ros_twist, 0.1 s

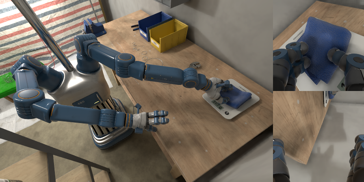R 633 289 87, 48 82 -32, 16 28 95, 115, tips 0 -71 116, 15 71 117, -15 70 117. L 664 666 55, 51 69 -51, 69 -68 -25, 30, tips 0 27 116, 15 -26 117, -15 -26 117. Camera 825 170 642, -58 18 -80, 47 87 -14

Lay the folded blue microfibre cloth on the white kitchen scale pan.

right_twist: {linear: {x: 0.000, y: 0.000, z: 0.000}, angular: {x: 0.00, y: 0.00, z: 0.00}}
right_gripper: {position: 0.115}
right_thumb: {thumb_x: 0.000, thumb_y: 0.000, thumb_z: 0.000}
right_index: {index_x: 0.000, index_y: 0.000, index_z: 0.000}
right_middle: {middle_x: 0.000, middle_y: 0.000, middle_z: 0.000}
left_twist: {linear: {x: 0.000, y: 0.000, z: 0.000}, angular: {x: 0.00, y: 0.00, z: 0.00}}
left_gripper: {position: 0.030}
left_thumb: {thumb_x: 0.000, thumb_y: 0.000, thumb_z: 0.000}
left_index: {index_x: 0.000, index_y: 0.000, index_z: 0.000}
left_middle: {middle_x: 0.000, middle_y: 0.000, middle_z: 0.000}
